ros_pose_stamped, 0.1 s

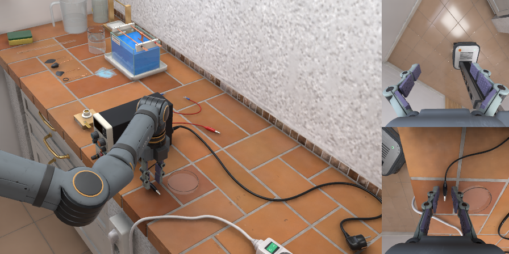R 429 -562 34, 0 0 -100, 71 -70 0, 28. L 402 337 267, 0 0 -100, 0 -100 0, 106. Camera -479 -742 908, 80 7 -60, 13 -99 5
right_pose: {position: {x: 0.4286, y: -0.5625, z: 0.0337}, orientation: {x: 0.923, y: 0.384, z: 0.001, w: 0.001}}
right_gripper: {position: 0.0278}
left_pose: {position: {x: 0.4019, y: 0.3367, z: 0.2672}, orientation: {x: -1.000, y: 0.000, z: 0.002, w: 0.001}}
left_gripper: {position: 0.1060}

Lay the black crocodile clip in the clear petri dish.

right_pose: {position: {x: 0.4292, y: -0.5619, z: 0.0224}, orientation: {x: 0.923, y: 0.384, z: 0.001, w: 0.001}}
left_pose: {position: {x: 0.4019, y: 0.3364, z: 0.2673}, orientation: {x: -1.000, y: 0.000, z: 0.001, w: 0.000}}
